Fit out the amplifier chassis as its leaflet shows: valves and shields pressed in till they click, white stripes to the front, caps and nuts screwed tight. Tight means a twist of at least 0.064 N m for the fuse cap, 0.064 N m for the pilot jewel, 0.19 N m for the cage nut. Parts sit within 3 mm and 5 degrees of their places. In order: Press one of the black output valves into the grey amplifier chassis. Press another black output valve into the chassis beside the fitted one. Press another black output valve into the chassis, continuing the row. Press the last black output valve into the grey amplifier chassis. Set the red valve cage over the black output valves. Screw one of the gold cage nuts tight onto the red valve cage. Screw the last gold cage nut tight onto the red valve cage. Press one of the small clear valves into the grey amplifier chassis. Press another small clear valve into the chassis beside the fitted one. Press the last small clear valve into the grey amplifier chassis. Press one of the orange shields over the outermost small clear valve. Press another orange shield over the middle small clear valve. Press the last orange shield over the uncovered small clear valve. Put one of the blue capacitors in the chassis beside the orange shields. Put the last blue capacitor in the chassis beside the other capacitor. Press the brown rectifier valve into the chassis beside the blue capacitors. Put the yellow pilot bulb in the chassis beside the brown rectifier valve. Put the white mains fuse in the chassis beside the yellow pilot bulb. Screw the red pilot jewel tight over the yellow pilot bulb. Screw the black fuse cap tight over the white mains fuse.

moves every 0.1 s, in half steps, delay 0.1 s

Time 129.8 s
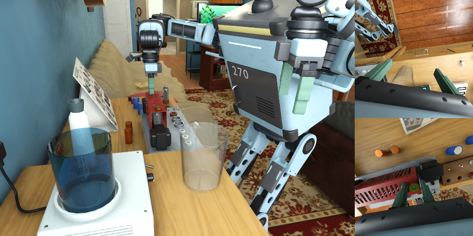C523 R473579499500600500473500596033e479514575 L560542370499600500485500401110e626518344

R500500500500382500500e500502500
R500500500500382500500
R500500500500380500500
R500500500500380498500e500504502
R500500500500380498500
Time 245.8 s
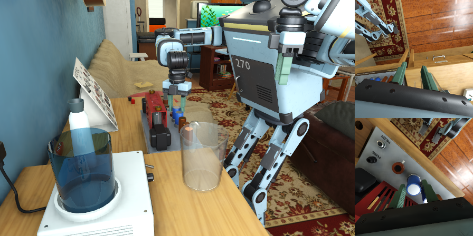C523 R500596490500600500591500459043e484530564 L570542410500600500485500401038e636517384

R494436534500548500500
R489452552500572500500
R489478565500588500500e497482566
R488492569500596500500e498488570
R488496569500596498500e502494570
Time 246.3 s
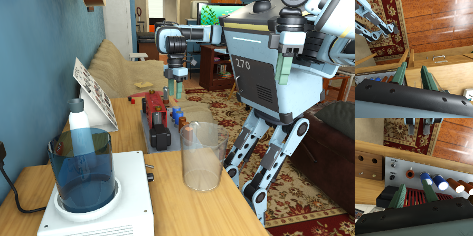C523 R498584502499600500553500415043e483523576 L571542410500600500485500401038e637517384

R486498569500596498500e504498572
R484496569500596500500e508496571
R486500569502596500500e512500571
R486500569500596500500e516500571
R490500568500596500500e518500569
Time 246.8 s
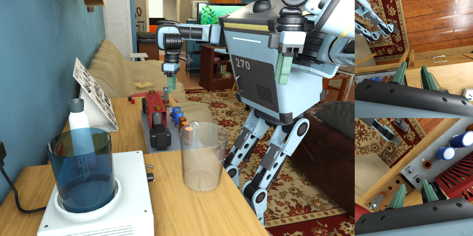C523 R494583521500600500467500406043e484522596 L571542410500600500485500401038e637517384

R492500568500598498500e522504571
R486494567500596500500e526500569
R484500569502596498500e528502568
R486500569500596498500e533502566
R486496567500596500500
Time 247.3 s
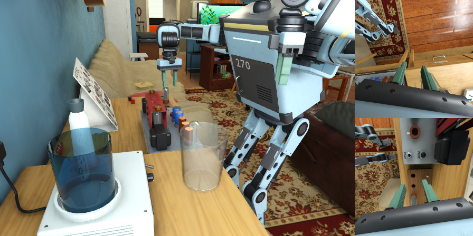C523 R491583540501600500405500468043e491523615 L571542410500600500485500401038e637517384

R486498569502596500500
R486500569502596500500
R488500567500596500500
R490500568500594500500
R490500568500594500500
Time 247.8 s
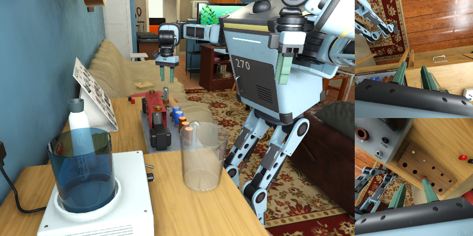C523 R487582558500600499416500555043e502524632 L570542410500600500485500401038e636517384

R492504568502592500500
R493516556502576500500
R492530540500556500500
R493536522500532500500
R498532508
